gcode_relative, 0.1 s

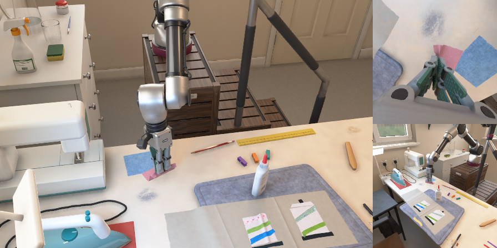R 400 578 50, -7 17 -98, 42 -89 -18, 2. Camera 501 1416 911, -16 -76 -63, -98 19 2

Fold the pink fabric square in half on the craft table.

G91 G1 X4.6 Y-9.5 Z-1.6 A2.8 B1.2 C0.0 S5.5
